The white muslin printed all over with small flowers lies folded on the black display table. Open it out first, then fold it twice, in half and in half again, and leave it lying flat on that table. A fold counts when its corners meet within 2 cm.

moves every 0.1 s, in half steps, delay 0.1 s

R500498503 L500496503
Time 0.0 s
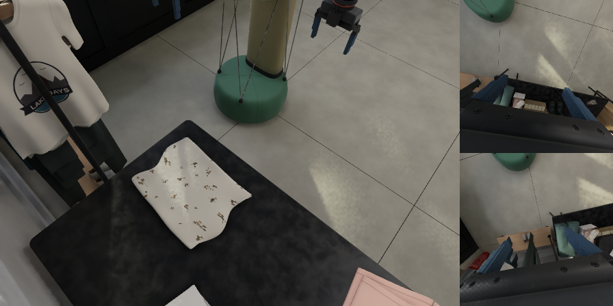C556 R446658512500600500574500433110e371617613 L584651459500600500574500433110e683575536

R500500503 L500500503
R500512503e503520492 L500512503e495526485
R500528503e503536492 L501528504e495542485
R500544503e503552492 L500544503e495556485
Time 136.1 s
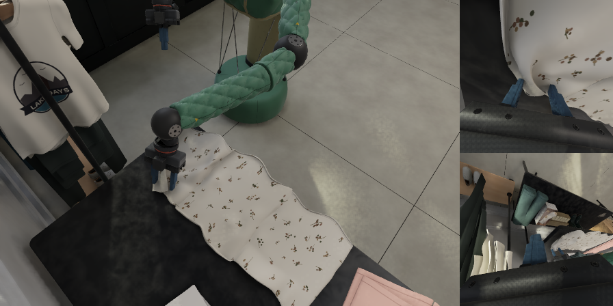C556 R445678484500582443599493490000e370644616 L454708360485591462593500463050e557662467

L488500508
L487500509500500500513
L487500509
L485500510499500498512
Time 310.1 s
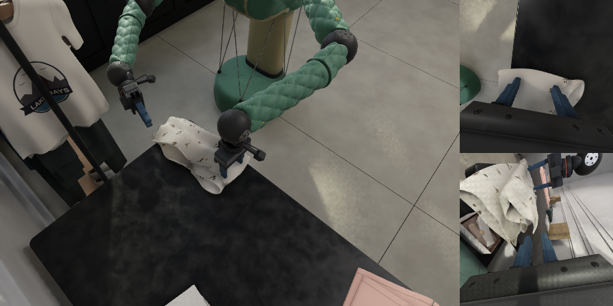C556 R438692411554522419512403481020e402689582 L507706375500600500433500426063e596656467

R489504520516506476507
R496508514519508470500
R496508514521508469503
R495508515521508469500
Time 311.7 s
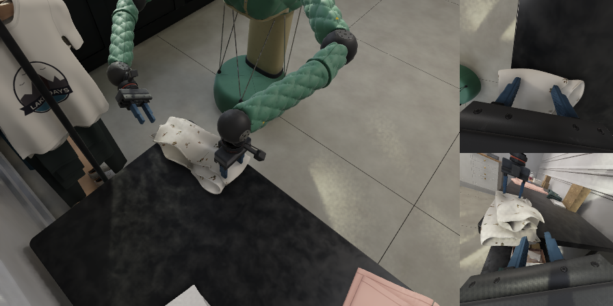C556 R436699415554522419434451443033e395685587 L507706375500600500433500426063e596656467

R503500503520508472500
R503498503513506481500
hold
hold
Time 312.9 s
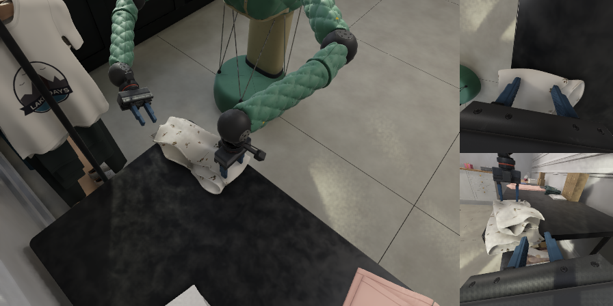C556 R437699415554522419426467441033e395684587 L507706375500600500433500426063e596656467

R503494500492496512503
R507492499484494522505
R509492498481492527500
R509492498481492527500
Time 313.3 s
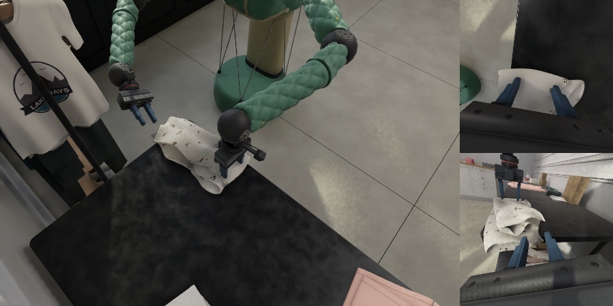C556 R438699415554522419431456442038e396686586 L507706375500600500433500426063e596656467

R507490496481492530500
R509492498481492530504
R507490499481492527500
R507492499483494526500e524512482
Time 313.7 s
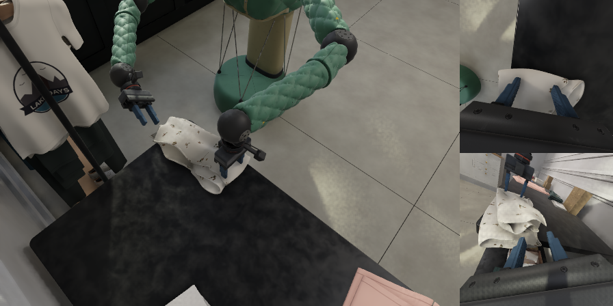C556 R439698414555522419446436446042e398688585 L507706375500600500433500426063e596656467

R509492498481494527500e525510481
R509490498480492528504e527510479
R509492498481492530500e528516481
R509492495483494526500e530516479
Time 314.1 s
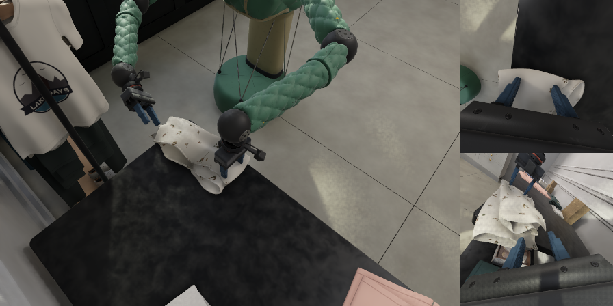C556 R441697413555522419463420453046e400688584 L507706375500600500433500426063e596656467

R518494484489496518500
R526498472495498507500
R532498467
R531498468500500500497
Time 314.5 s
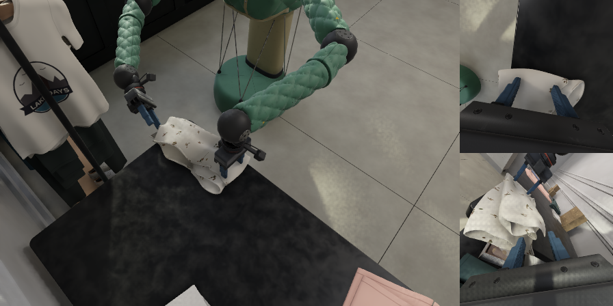C556 R445697408554522419472414458046e406689579 L507706375500600500433500426063e596656467

R525496473
R520498477500500500484
R511498485
R502496493500502500490
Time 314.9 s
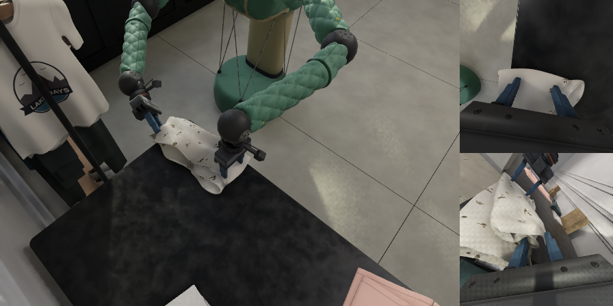C556 R450698402555522419472414457030e413688573 L507706375500600500433500426063e596656467

R499496498500502500490
R500498500500500500490
R499496498500500500490
R497496500500500500490
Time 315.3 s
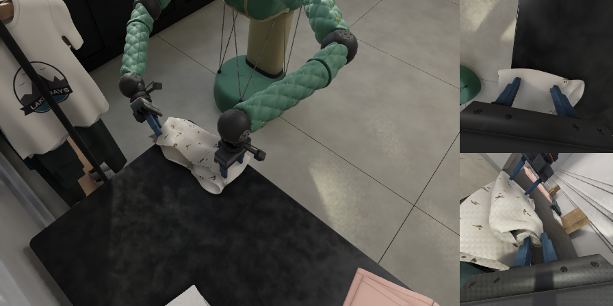C556 R450698401555523419472414457020e414688572 L507706375500600500433500426063e596656467

R497494503500500500492
R498496504500500500495
R500494503498500501495
hold
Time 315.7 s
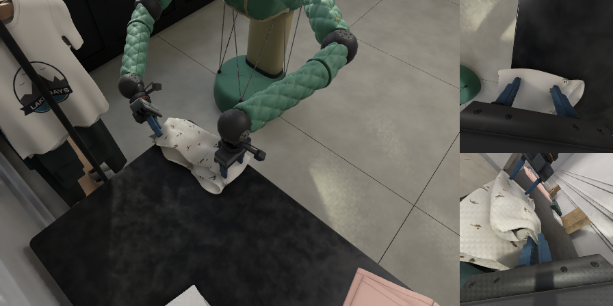C556 R449699400555523419472414457005e415688572 L507706375500600500433500426063e596656467

hold
hold
R500494506500500500490
hold
hold
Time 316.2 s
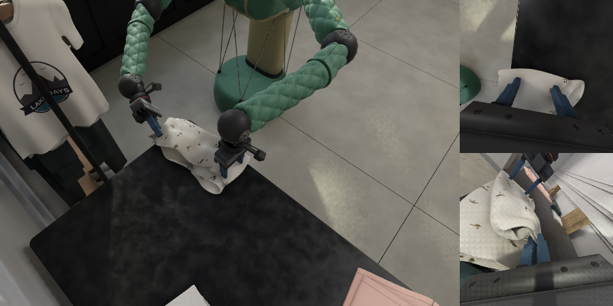C556 R449698400555523419473414457005e415688572 L507706375500600500433500426063e596656467

R500496503
hold
R497490505497500505500
R491478508488496516500
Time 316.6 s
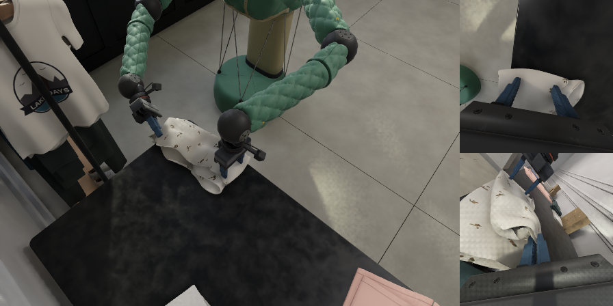C556 R449698400554523419473413458005e414688572 L507706375500600500433500426063e596656467

R487466509483492526500e513490491
R485462507479492531500e512486490
R485458505478492532500
R487460503478490532500
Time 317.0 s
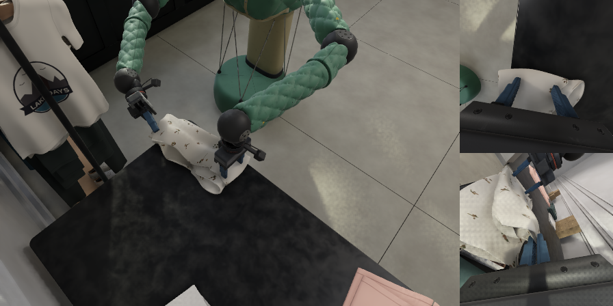C556 R446692401554522419494405470005e412685573 L507706375500600500433500426063e596656467

R487458501478490532500
R489456499478492532500
R492456499478492532500
R493454498478492532500
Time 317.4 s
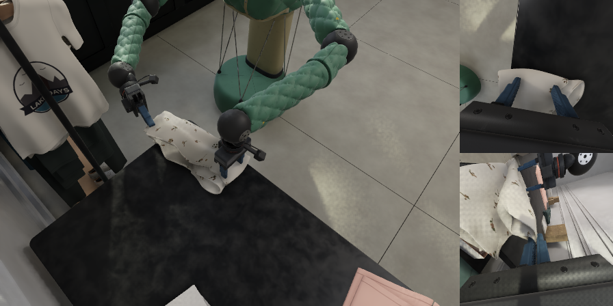C556 R444684400554522419517403485005e413683572 L507706375500600500433500426063e596656467

R495454497479492531500
R496456495480492528500e533476474
R497466497484494522500
R498478501
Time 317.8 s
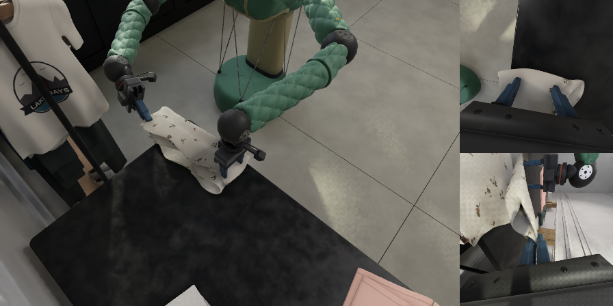C556 R444677398555522419536407499005e415678570 L507706375500600500433500426063e596656467

R498490504498500504500 L503502503
hold
hold
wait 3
R489508509
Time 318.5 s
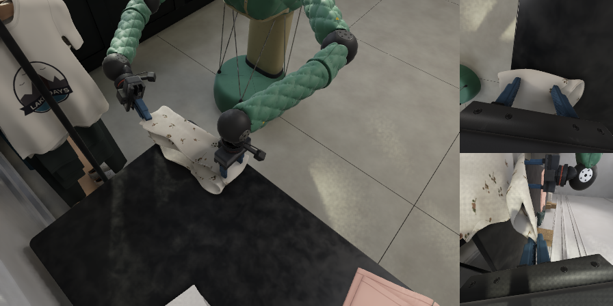C556 R444676398555523419538407499005e415677570 L507706375499600500433500426063e596656467

R484522512
R480538517500502497500
R486542520502502496500
R488546526503502495500
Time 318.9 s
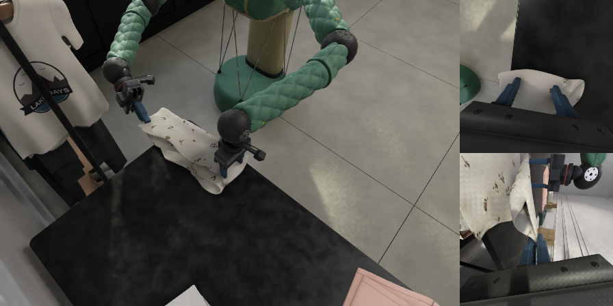C556 R441683400554522419536407499005e413683572 L507706375499600500433500426063e596656467

R491546529505502493500
R496546532506502489500
R502544533508504485500e495534512
R505542533511506482500
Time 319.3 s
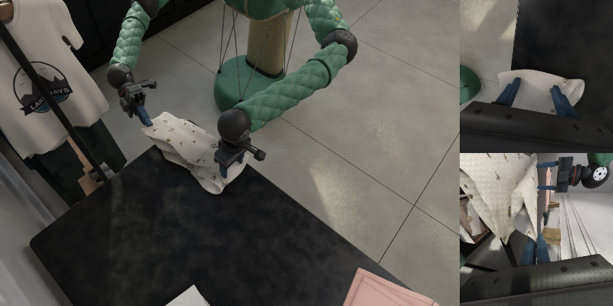C556 R441693405554522419530405494005e409690577 L507706375499600500433500426063e596656467

R508540533514506480500
R506536529517506477500
R504528520514506477500
R501514513510504484500
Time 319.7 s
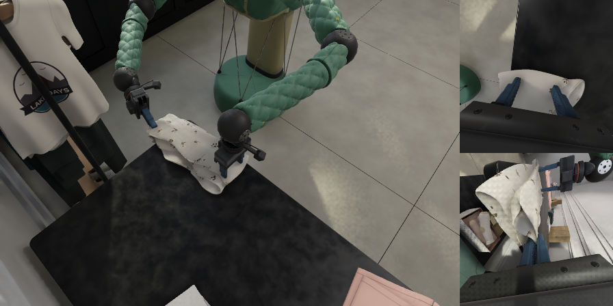C556 R442701410554522419516403484005e405694582 L507706375499600500433500426063e596656467

hold
hold
R503496500 L503502497
R505496493502502499500 L506502489
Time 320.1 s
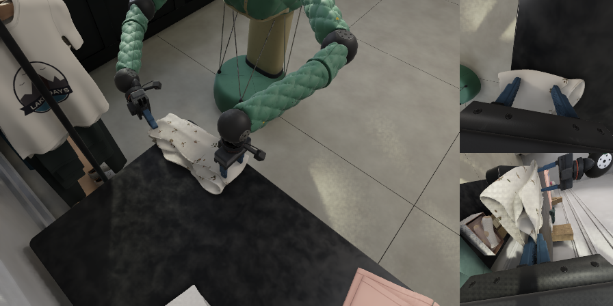C556 R443702410554522419513402482005e405695582 L507706374499600500433500426063e596656467

R509496487502504499500 L509502479499502498500
R510496481 L512502471
R515494474500506500500 L514502464499504498500
R518494469500506500500 L517502459
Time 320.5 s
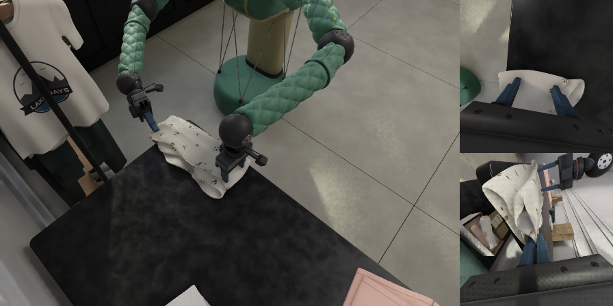C556 R445702406552522418512403482005e409694578 L509706369500600501432500427063e592656466

R518492469500508500500 L517502459499504498500
R518492471 L518502460
R515492474500506500500 L514500464499504498500
R514494480500506500500e546488468 L514502470
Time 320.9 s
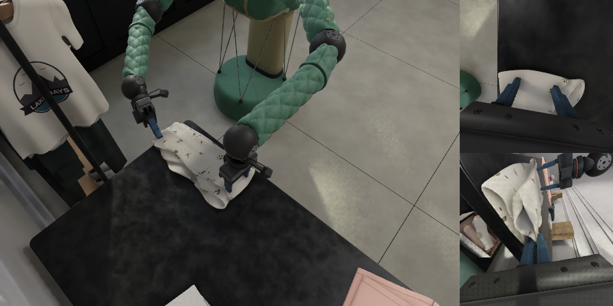C556 R449701398549522416512403481005e416692572 L512706360500600501430500429063e584655466

R508494488 L510502481
R505492493 L508500488
R502494499502502499500 L506502495
hold
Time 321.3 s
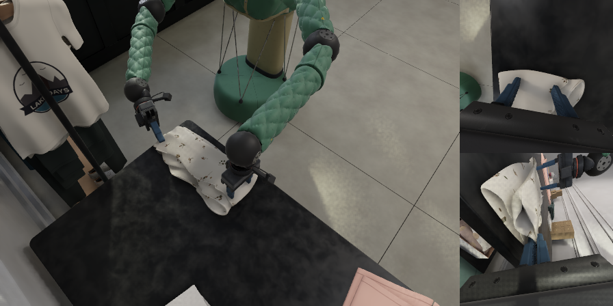C556 R450701396548522415512403481005e419689570 L513706357500600501430500429063e580655465

R500494506
hold
hold
R500502506
R500508506
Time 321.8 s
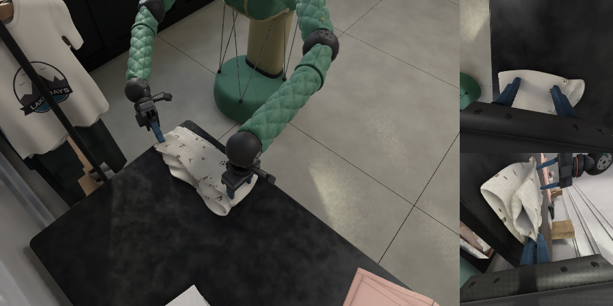C556 R450701396547523415511403481005e419690570 L513706357500600500430500429063e580655465

R501514507
R501512507
R500508506
R500502506 L503500503
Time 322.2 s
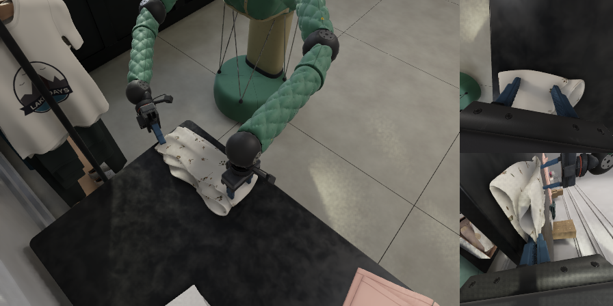C556 R450705396547522415511403481005e419692570 L513706357500600500430500429063e580655465

R500500506500500500500 L503494503
L503488503
L498486504
L494486508
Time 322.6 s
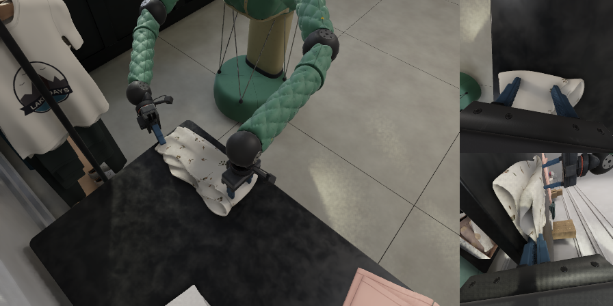C556 R450705396547522415511402481005e419693571 L513705357500600500430500429063e580654465

L489488515
L488490516
L486494517e469500501
L486498517
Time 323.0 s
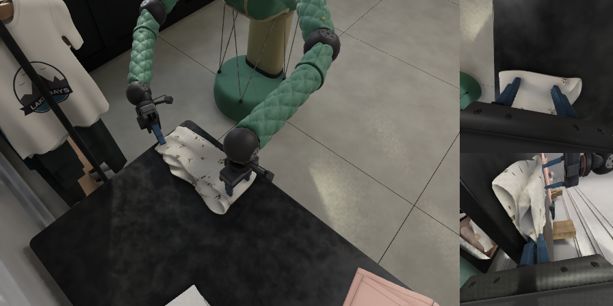C556 R450705396547522415511402481005e419693571 L511703358500600500430500429063e581654465

L491502513
L494508508
L498510504
L498508504
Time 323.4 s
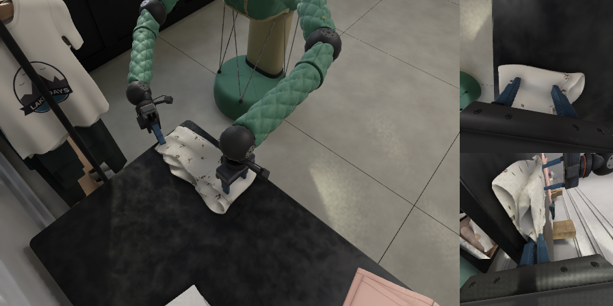C556 R450705396547522415511402481005e419693571 L509705360500600500430500429063e582654465

L501504504
L501504504500502500500
hold
L501502504500500500500
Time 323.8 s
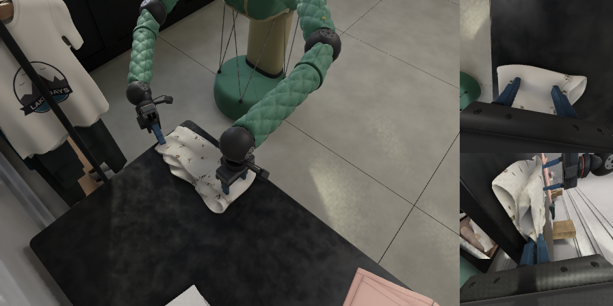C556 R450705396547522415511402481005e419693571 L509706360500600500429500429063e582654465

hold
hold
L488464513
L473434526500498500500
L445436550500496500500
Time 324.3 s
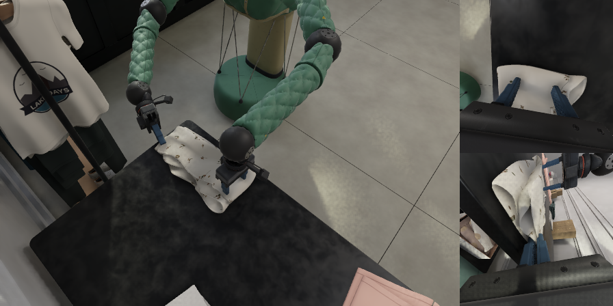C556 R450705396547522415511402481005e419693571 L508702361500600500430500429063e582652466

L427468566500494500500
L414486575500494500500e465504499
L421498568e462502499
L447518549500498500500e467514499
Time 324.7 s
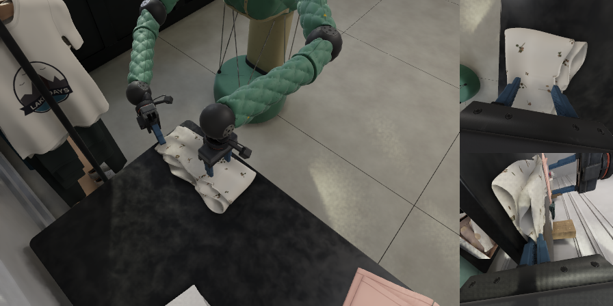C556 R450705396547522415511402481005e419693571 L493696374500600500432500426063e581651466

L471542528501498502500
L489550512
L495540507
R501498504 L498518504
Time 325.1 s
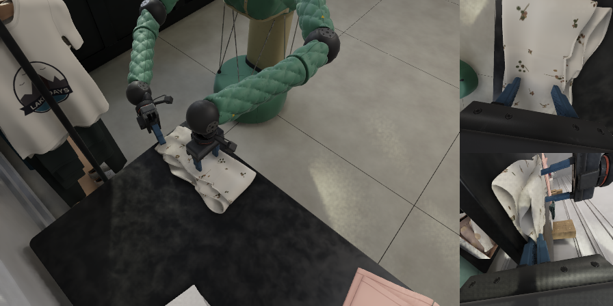C556 R450705396547522415511402481005e419693571 L487704378500600500433500426063e581655465

L498500507500500500497
L488464513500500500509
L474436525
L447438546e456484501
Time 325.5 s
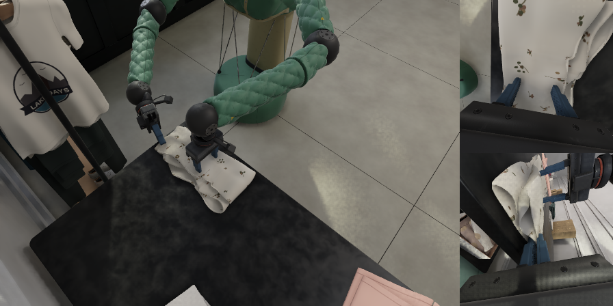C556 R450705396547522415511402481005e419693571 L485702380500600500433500426062e580653465

L426464564e448494500
R498500504 L416488571e443502502
L423498564e442504500
L446522547e453516501
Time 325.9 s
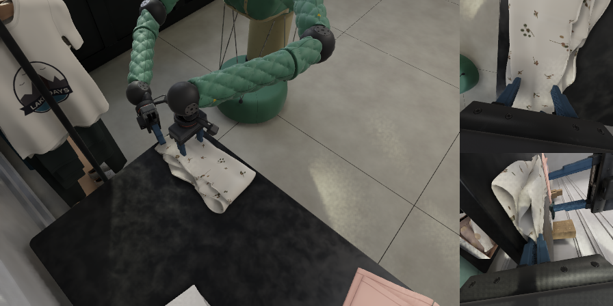C556 R450705396547522415511402481005e420693571 L471696392500600500433500426062e574651466

R501498504 L473544526e469534501
R503500503 L491550511e479538500
L497538505e479526500
L498520504
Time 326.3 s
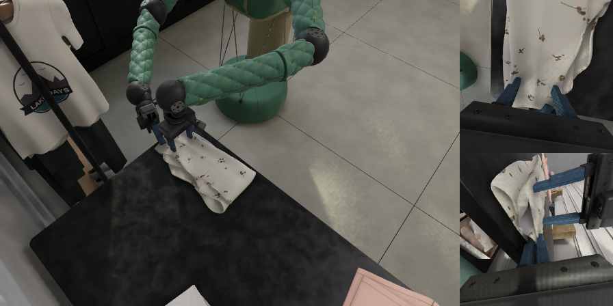C556 R450705396547522415511402481005e420693571 L466704396500600500433500426062e572655466

hold
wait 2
R501498504
R501496504502500499510
R501492504502500499505
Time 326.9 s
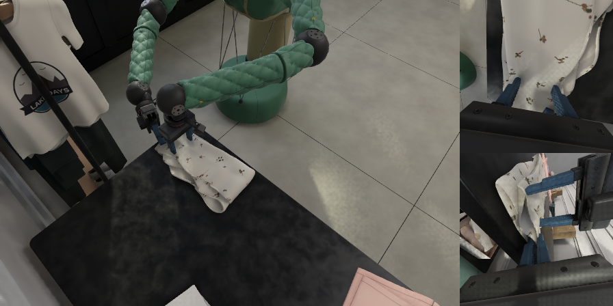C556 R450705396547522415511402481005e420693570 L465706396500600500433500426063e572656466

R501488504502500499510
R501494504
R501488504501500502500
R501488504
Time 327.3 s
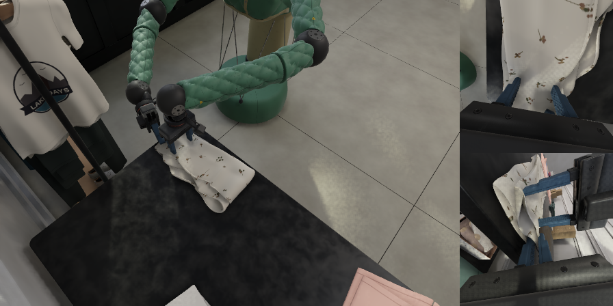C556 R450704396547522415510402481014e419692570 L465706396500600500433500426063e572656466

R496492511
R491492521
R482490537
R475488551e460506530
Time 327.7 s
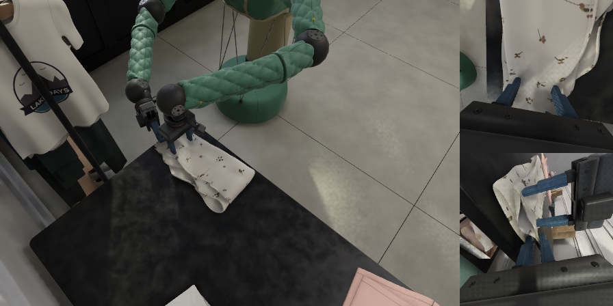C556 R449703398547522415511403481015e414692574 L465706396500600500433500426063e572655466

R467484566500500500503
R462474578
R468476567
R485484537
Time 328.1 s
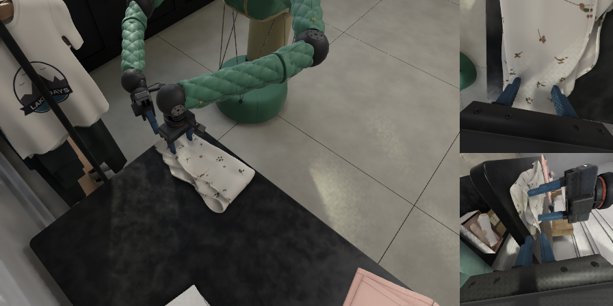C556 R442700411547522414511403480018e398690586 L465706396500600500433500426063e573655466

hold
R504496502
L503500503
hold
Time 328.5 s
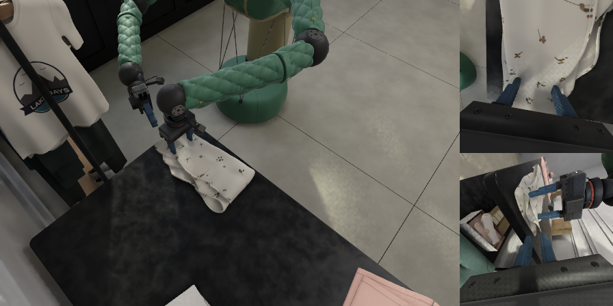C556 R442699414547522415511403480018e397690587 L465706396500600500433500426063e572656465

L501502502
R500496503 L500502503
hold
hold
hold
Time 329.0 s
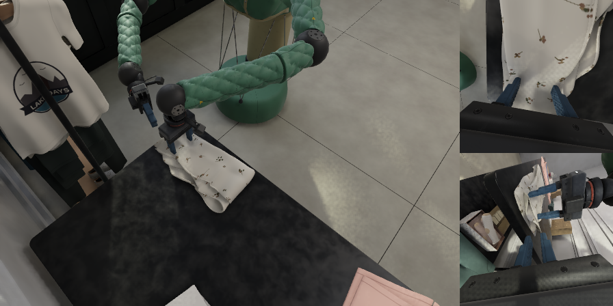C556 R441700414547522415511403480018e397690587 L465706396500600500433500426063e572656466

L500488503
L503474503
L505456503
L513440502
L527426503
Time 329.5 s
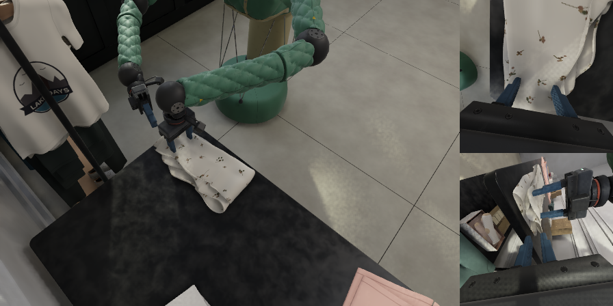C556 R441700413547522415511403480018e397690587 L466700396500600500433500426062e573653466

L544420505
R501494504 L563422512e535476501
L575428520e552476502
L588438525
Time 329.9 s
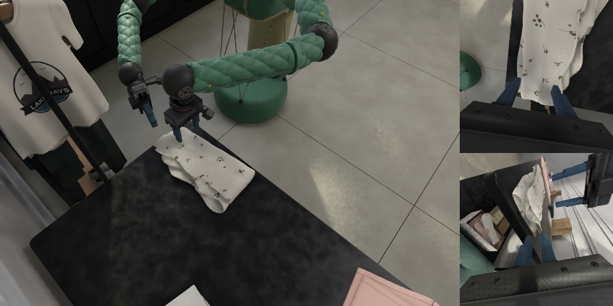C556 R441700414547522415511403480018e397690587 L476686397500600500433500426062e584647466

L594448529
L597462532
L598470534
L602478539e585508516
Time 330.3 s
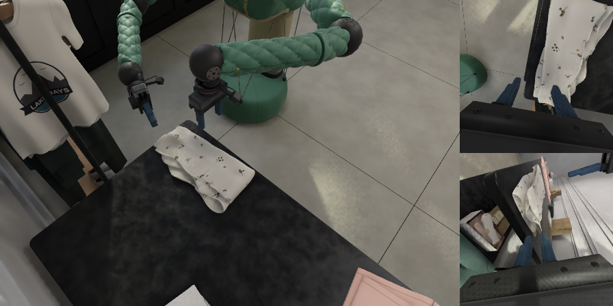C556 R441699414547522415511403480018e397690587 L495676403500600500433500426062e604646468

L597486538e584506520
L562492526
L525496513
R497496503
